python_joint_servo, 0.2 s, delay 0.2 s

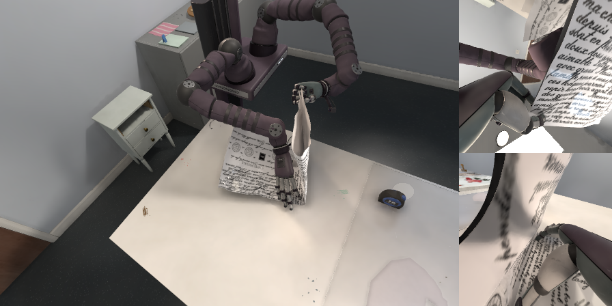R joints -91 -63 -102 103 47 -54 -64, 580 -540 901, 48 11 -87, 30 -95 4, 114, tips 19 -44 126, 23 116 138, 4 171 116, -18 161 111, -41 136 96. L joints -19 75 32 58 65 67 118, 497 -416 1202, 13 -84 53, 90 32 28, 0, tips 14 -30 141, 15 -44 142, 7 -37 66, -9 -37 58, -23 -36 52. Torso joints 595. Camera 664 -994 1754, -40 42 -81, 83 54 -13
right.servo_j([-1.585, -1.094, -1.775, 1.805, 0.823, -0.951, -1.121])
right.gripper.move(0.114)
right.move_thumb(0.019, -0.044, 0.126)
right.move_index(0.023, 0.116, 0.138)
right.move_middle(0.004, 0.171, 0.116)
right.move_ring(-0.018, 0.161, 0.111)
right.move_little(-0.041, 0.136, 0.096)
left.servo_j([-0.340, 1.316, 0.553, 1.008, 1.129, 1.169, 2.067])
left.gripper.move(0.000)
left.move_thumb(0.014, -0.030, 0.141)
left.move_index(0.015, -0.044, 0.142)
left.move_middle(0.007, -0.037, 0.066)
left.move_ring(-0.009, -0.037, 0.058)
left.move_little(-0.023, -0.036, 0.052)
torso.move(0.595)

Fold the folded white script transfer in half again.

right.servo_j([-1.610, -1.119, -1.785, 1.765, 0.810, -0.931, -1.121])
right.move_thumb(0.017, -0.043, 0.127)
right.move_index(0.016, 0.110, 0.141)
left.servo_j([-0.391, 1.283, 0.526, 1.051, 1.085, 1.106, 1.989])
left.move_thumb(0.016, -0.044, 0.137)
left.move_index(0.017, -0.031, 0.136)
